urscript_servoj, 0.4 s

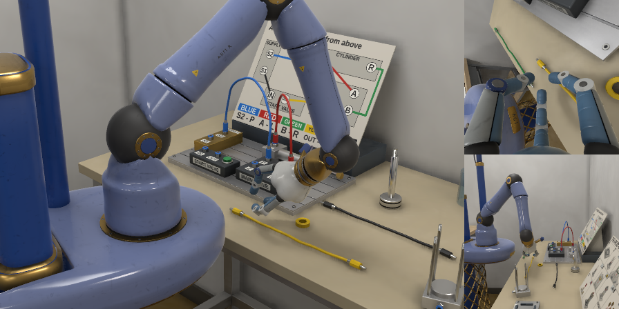R joints 3 41 -16 123 53 68 8, 354 67 62, -24 72 -65, 21 -61 -76, 26, tips 0 -21 147, 19 10 147, -18 10 146. Torso joints 580. Base. Camera -334 -1049 731, 44 80 -40, 87 -49 0
servoj([0.0602, 0.7209, -0.2868, 2.1531, 0.9197, 1.1844, 0.1432])
rq_move(208)
set_thumb([0.000, -0.021, 0.147])
set_index([0.019, 0.010, 0.147])
set_middle([-0.018, 0.010, 0.146])
set_torso([0.580])
set_base([0.000, 0.000, 0.0000])

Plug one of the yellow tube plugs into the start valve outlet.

servoj([0.1050, 0.7962, -0.2568, 2.1503, 0.9783, 1.1900, 0.0938])
rq_move(207)
set_thumb([0.000, -0.021, 0.146])
set_index([0.019, 0.011, 0.146])
set_middle([-0.018, 0.011, 0.146])
set_base([0.000, 0.000, -0.0001])
